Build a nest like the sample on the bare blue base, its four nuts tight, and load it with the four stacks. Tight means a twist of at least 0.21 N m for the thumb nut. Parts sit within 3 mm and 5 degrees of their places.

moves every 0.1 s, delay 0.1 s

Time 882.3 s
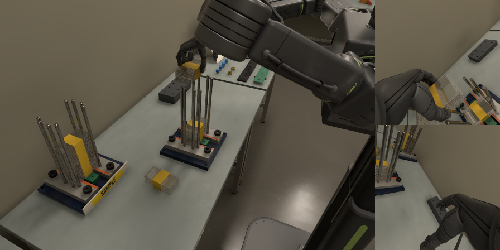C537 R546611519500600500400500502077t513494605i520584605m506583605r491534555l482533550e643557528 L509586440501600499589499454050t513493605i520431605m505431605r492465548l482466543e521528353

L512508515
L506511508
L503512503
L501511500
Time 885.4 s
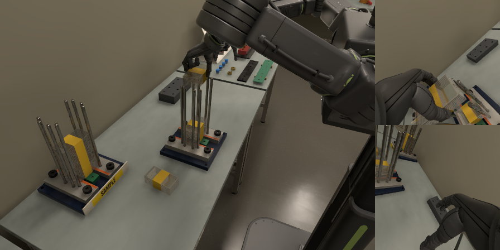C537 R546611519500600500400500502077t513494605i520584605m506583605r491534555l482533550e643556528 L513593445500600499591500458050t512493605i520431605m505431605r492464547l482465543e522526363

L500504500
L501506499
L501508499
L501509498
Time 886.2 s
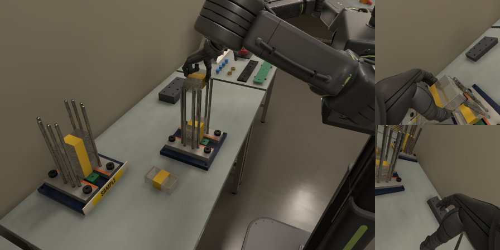C537 R546611519500600500400500502077t513494605i520584605m506583605r491534555l482533550e643556528 L513598446500600499591500458050t512493605i520431605m505431605r492464547l482465543e521528364

hold
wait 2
L500500499
L500502499
L501505500
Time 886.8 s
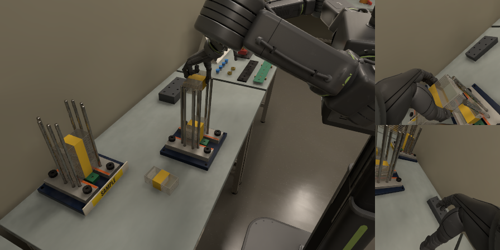C537 R546611519500600500400500502077t513494605i520584605m506583605r491534555l482533550e643556528 L513599446500600499591500458050t512493605i520431605m505431605r492464547l482465543e521528365

L502508500
L502511500
L502514499
L501517499
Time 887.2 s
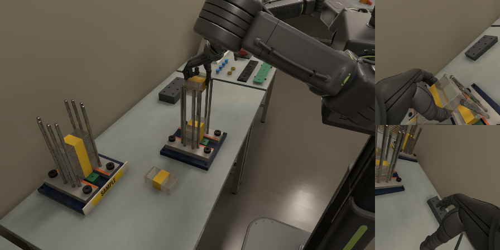C537 R546611519500600500400500502077t513494605i520584605m506583605r491534555l482533550e643556528 L513602446500600499591500458050t512493605i520431605m505431605r492464547l482465543e521530366

L501518498
L501519498
L501519498
L500518498
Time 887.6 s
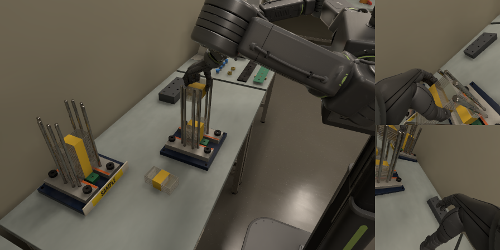C537 R546611519500600500400500502077t513494605i520584605m506583605r491534555l482533550e643556528 L513608446500600499591499458050t512493605i520431605m505431605r492464547l482465543e520534368

L500518498e498509507
L500518498
L500518499
L500518499
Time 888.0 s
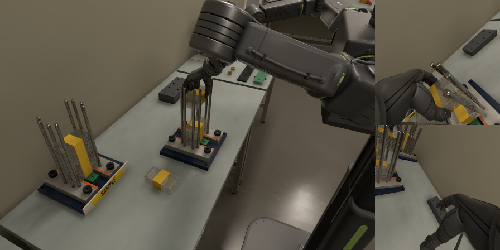C537 R546611519500600500400500502077t513494605i520584605m506583605r491534555l482533550e643556528 L513615446500600499591499458050t512493605i520431605m505431605r492464547l482465543e519537369

L500518499
L501518498
L501518498
L501518498
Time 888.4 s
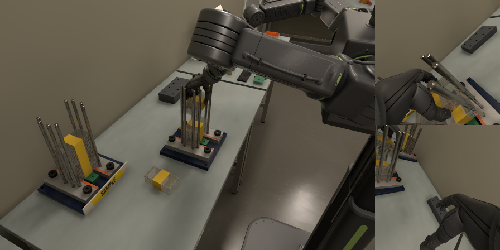C537 R546611519500600500400500502077t513494605i520584605m506583605r491534555l482533550e643556528 L513621446500600499591499458050t512493605i520431605m505431605r492464547l482465543e518541371

L501518498t503479498
L501518498e499510507
L501517498
L501514499
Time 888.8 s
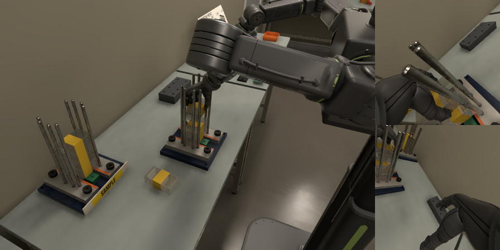C537 R546611519500600500400500502077t513494605i520584605m506583605r491534555l482533550e643556528 L513628446500600499591499458050t513493605i520431605m505431605r492464547l482465543e517545372

L500510499
Lt500479498
Lt500480497i499511499m500511498
hold
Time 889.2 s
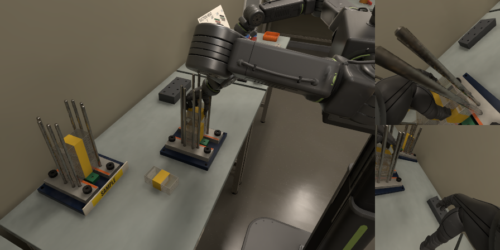C537 R546611519500600500400500502077t513494605i520584605m506583605r491534555l482533550e643556528 L513632446500600499591500458047t514491605i520432605m505432605r492464547l482465543e517548374

hold
hold
L501501499
L501503498
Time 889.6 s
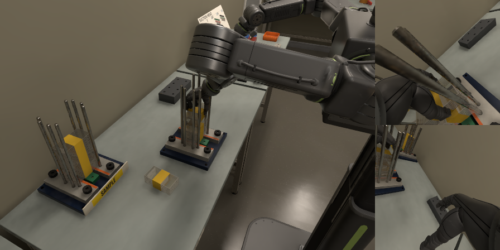C537 R546611519500600500400500502077t513494605i520584605m506583605r491534555l482533550e643556528 L513632446500600499591500458044t513490605i520433605m505433605r492464547l482465543e517548374

L501506498t501480496i499511498m500511497
L501508498
L501509499
L501509499m499510498
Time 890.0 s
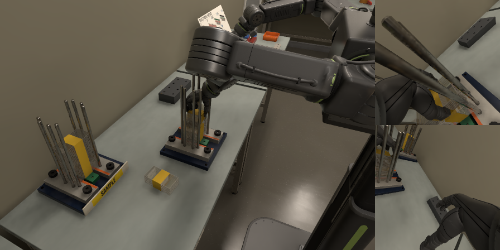C537 R546611519500600500400500502077t513494605i520584605m506583605r491534555l482533550e643556528 L513634446500600499591500458044t513491604i519434605m506434605r492464547l482465543e516549374

L501508499500501500500
L501507499
L500506499t501479497i500511498m500511497
L500506498
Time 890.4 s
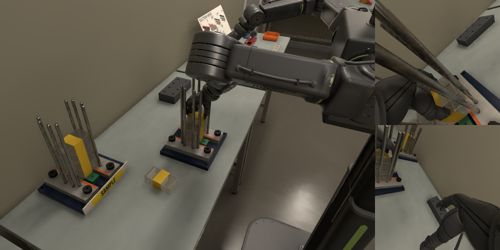C537 R546611519500600500400500502077t513494605i520584605m506583605r491534555l482533550e643556528 L513637446500600499590499457044t513490604i519434605m505434605r492464547l482465543e516552375

L500505498
hold
hold
hold
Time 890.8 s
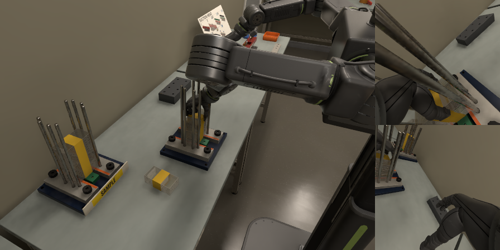C537 R546611519500600500400500502077t513494605i520584605m506583605r491534555l482533550e643556528 L513639446500600499590500457044t513491604i520435605m505434605r492464547l482465543e516553375

hold
Lt501489499i499505500m500505499
Lt500499500i500500501m500500501
Lt500501500i500499500m500499500
Lt500502500i500499500m500498500
Lt500502500i500498499m500498499
Lt500502500i500497500m500497500
L501500498t500507500i500491500m500491500r500501503l500501502
Lt500511500i500486500m500486500r500501504l500502504
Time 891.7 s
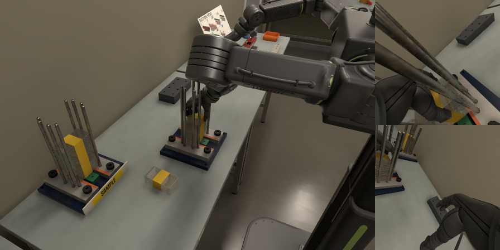C537 R546611519500600500400500502077t513494605i520584605m506583605r491534555l482533550e643556528 L513639446500600499590499457051t513495604i520431605m506431605r492464547l482465543e516553375

Li500488500m500487500r500500505l500502505
Li500492500r500501505l500501504
Lr500501504l500500503
Lr500501503
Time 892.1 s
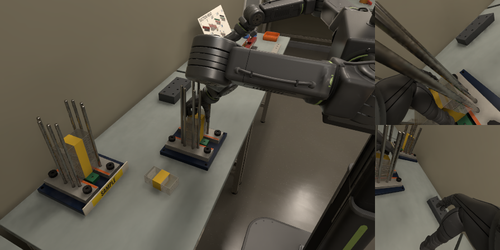C537 R546611519500600500400500502077t513494605i520584605m506583605r491534555l482533550e643556528 L513639446500600499590499457076t513505604i520417605m506417605r492465553l482467548e516553375

Lr500501502
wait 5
L500498499
L500496499
L500492499
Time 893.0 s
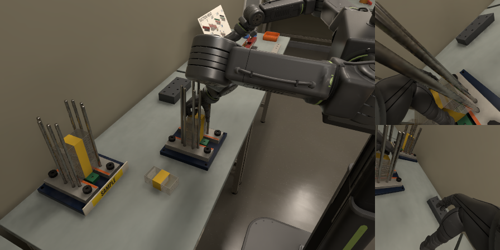C537 R546611519500600500400500502077t513494605i520584605m506583605r491534555l482533550e643556528 L513639446500600499590499457076t513505604i520416605m506416605r492466555l482467550e516553375

L501488499e502490500
L502484499
L502481499
L501476498
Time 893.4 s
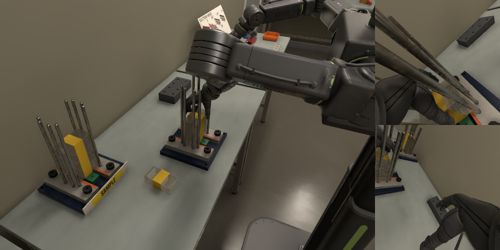C537 R546611519500600500400500502077t513494605i520584605m506583605r491534555l482533550e643557528 L513635446500600499590500457076t513505604i520416605m506416605r492466555l482467550e517550375

L501473498
L501470498
L501468498e503479494
L501468499e504478495
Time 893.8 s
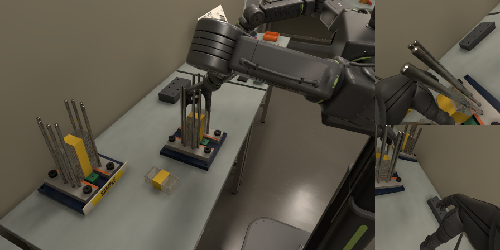C537 R546611519500600500400500502077t513494605i520584605m506583605r491534555l482533550e643557528 L513626446500600499591500457076t513505604i520416605m506416605r492466555l482467550e517545372

L500468499
L500469499
L500468498
L501468498
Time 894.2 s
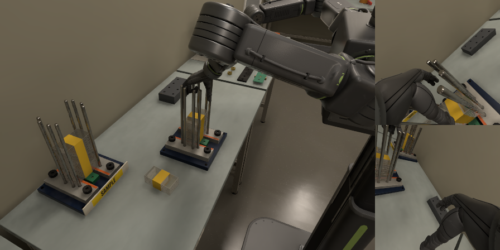C537 R546611519500600500400500502077t513494605i520584605m506583605r491534555l482533550e643556528 L513615446500600499591500457076t513505604i520416605m506416605r492466555l482467550e518538370

L502469498
L501468498e506482494
L500469498e507482493
L500468498
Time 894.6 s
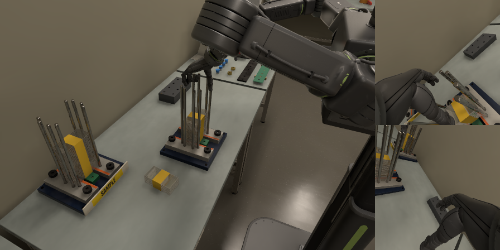C537 R546611519500600500400500502077t513494605i520584605m506583605r491534555l482533550e643556528 L513604446500600499590500457076t513505604i520416605m506416605r492466555l482467550e520532367

L500469498
L499471496500502500500
L497476493500505500500
L494484487500510500500
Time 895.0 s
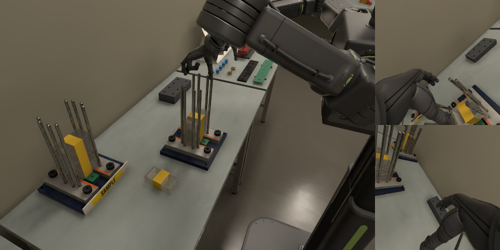C537 R546611519500600500400500502077t513494605i520584605m506583605r491534555l482533550e643557528 L513594445500600499590499456076t513505604i520416605m506416605r492466555l482467550e522527364

L492491482500514500500
L489496478500517500500
L488498477500519500500e497507464
L488499476500520500500e498509464
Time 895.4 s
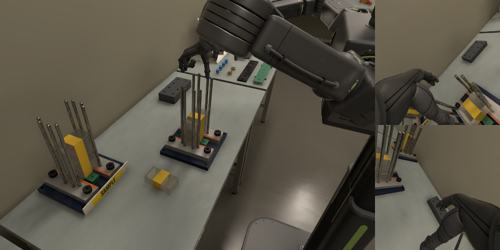C537 R546611519500600500400500502077t513494605i520584605m506583605r491534555l482533550e643557528 L510591440500600499581499442076t513505604i520416605m506416605r492466555l482467550e522527354

L487499476500520500500e500510464
L487499475500520500500e501512465
L486499475500520500500
L487498475500519500500
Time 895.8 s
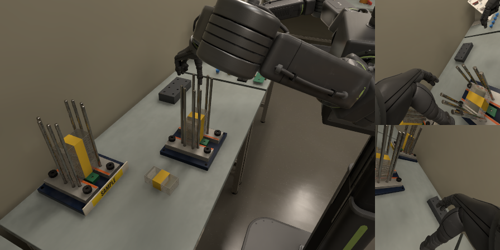C537 R546611519500600500400500502077t513494605i520584605m506583605r491534555l482533550e643557528 L505591432500600499565499424076t513505604i520416605m506416605r492466555l482467550e522530341

L487498476500519500500
L488498476500520500500
L488498477500520500500
L489498476500520500500
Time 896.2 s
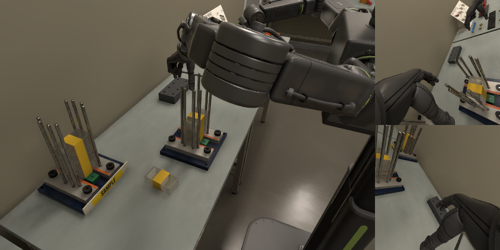C537 R546611519500600500400500502077t513494605i520584605m506583605r491534555l482533550e643556528 L500590424500600499546499411077t513505604i520416605m506416605r492466555l482467550e523535331

L488498477500520500500
L488499476500520500500
L488500476500520500500
L489504476500520500500
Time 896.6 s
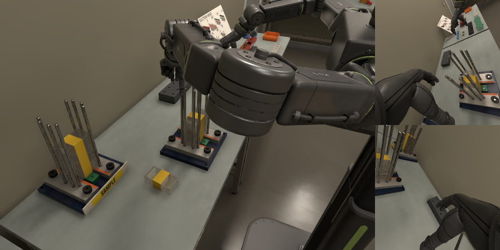C537 R546611519500600500400500502077t513494605i520584605m506583605r491534555l482533550e643556528 L496590416499600499523499403077t513505604i520416605m506416605r492466555l482467550e524541323

L490509477500519500500e500514492
L490518479500518500500e500515494
L491527480500516500500e499516496
L492533481500515500500
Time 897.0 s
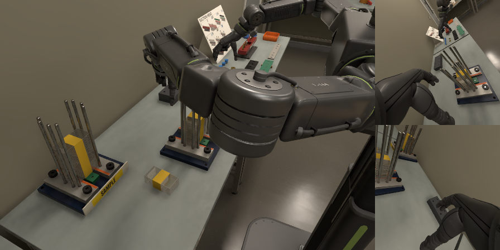C537 R546611519500600500400500502077t513494605i520584605m506583605r491534555l482533550e643556528 L492594408499600500501500400077t513505604i520416605m506416605r492466555l482467550e524546320

L492536481500515500500
L493537481500515500500
L493537481500515500500
L493536481500515500500
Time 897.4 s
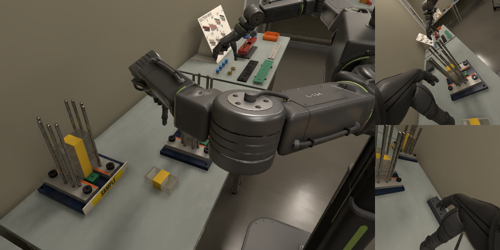C537 R546611519500600500400500502077t513494605i520584605m506583605r491534555l482533550e643557528 L489606402500600500483500402077t513505604i520416605m506416605r492466555l482467550e523553319

L492536481500515501500
L492536481500515501500e495515508
L493537482499515501500
L494537485499513500500
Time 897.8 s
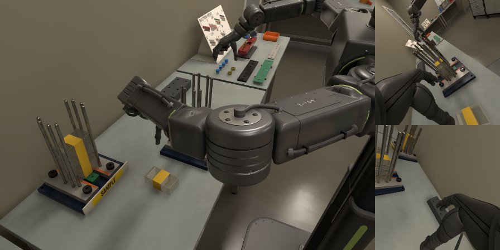C537 R546611519500600500400500502077t513494605i520584605m506583605r491534555l482533550e643557528 L486619396499600500465500406077t513505604i520416605m506416605r492466555l482467550e523560319

L496537488500511500500
L498535492500507500500
L501534495500505501500
L502533497500503501500
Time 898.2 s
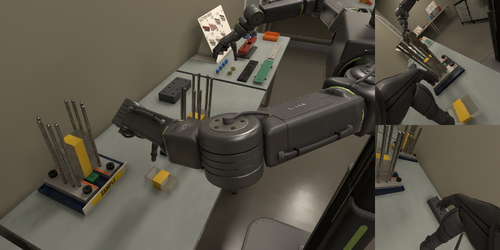C537 R546611519500600500400500502077t513494605i520584605m506583605r491534555l482533550e643556528 L484632392500600500454500411077t513505604i520416605m506416605r492466555l482467550e521565322

L502533498500503501500e497513510
L502533500500503500500e496513513
L502534501500503500500
L501534501
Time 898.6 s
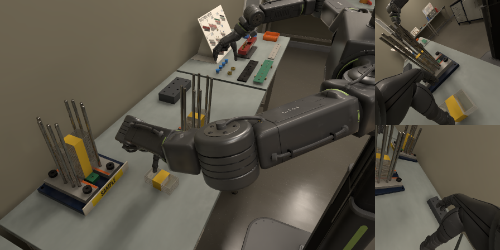C537 R546611519500600500400500502077t513494605i520584605m506583605r491534555l482533550e643557528 L485644392500600500451500413077t513505604i520416605m506416605r492466555l482467550e520570325

L501532500500502501500
L501525499500502501500
L501518499
hold
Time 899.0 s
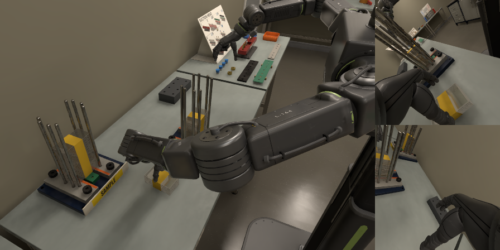C537 R546611519500600500400500502077t513494605i520584605m506583605r491534555l482533550e643557528 L485654392499600500448500414077t513505604i520416605m506416605r492466555l482467550e520576329

hold
L501500499
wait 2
L501502500
L500504500
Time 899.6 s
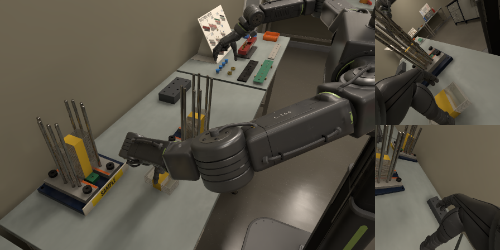C537 R546611519500600500400500502077t513494605i520584605m506583605r491534555l482533550e643557528 L485656392499600500448499415077t513505604i520416605m506416605r492466555l482467550e520578330

L500509500
L500512499
L500515499
L500516499
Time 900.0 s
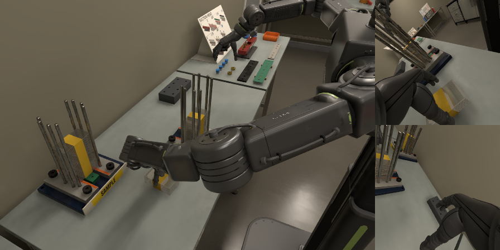C537 R546611519500600500400500502077t513494605i520584605m506583605r491534555l482533550e643557528 L484660392499600500448499415077t513505604i520416605m506416605r492466555l482467550e519580332

L501516500
L501515499
L501512499e499505510
L501508499e499503508
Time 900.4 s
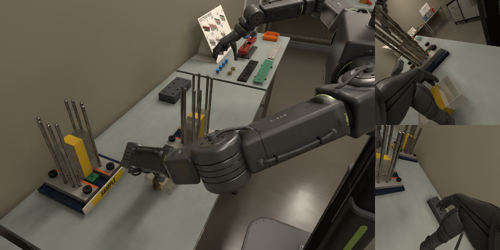C537 R546611519500600500400500502077t513494605i520584605m506583605r491534555l482533550e643557528 L484665392499600500448500415077t513505604i520416605m506416605r492466555l482467550e520583334

L500504499
hold
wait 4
L501499500
hold
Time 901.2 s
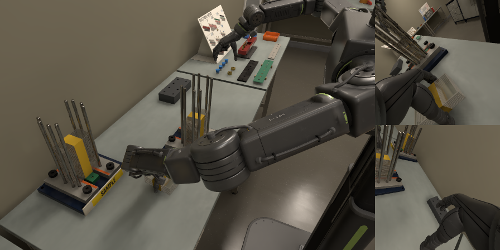C537 R546611519500600500400500502077t513494605i520584605m506583605r491534555l482533550e643556528 L484667392499600500448499415077t513505604i520416605m506416605r492466555l482467550e520584336

hold
Lt500494500i500505500m500505500
hold
Li500504500m500505500
Lt500495500i500504500m500505500
Lt500495500i500504500m500505500
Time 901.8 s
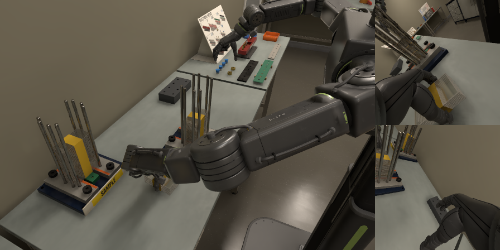C537 R546611519500600500400500502077t513494605i520584605m506583605r491534555l482533550e643556528 L484667392499600500448499415066t513500604i520421606m506421605r492466555l482467550e520584336

Lt500494500i500504500m500505500
Lt500495500i500504500m500505500
Lt500495500i500504500m500505500
Lt500495500i500504500m500505500
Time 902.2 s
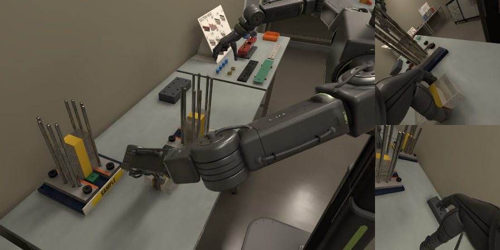C537 R546611519500600500400500502077t513494605i520584605m506583605r491534555l482533550e643556528 L484667392499600500448499415055t513494604i520426606m506427605r492466555l482467550e520584336

Lt500501500i500504500m499500500
Lt500496500i500501500m500502500
Lt500488499i499504500m500505499r500500498l500500499
Lt501479498i499507500m500509499l500500498
Lt501479497i499509499m500510498r500500497l501500498
Lt501479497i500511499m500511498l501500498
Lm500512498r500500498l501500498
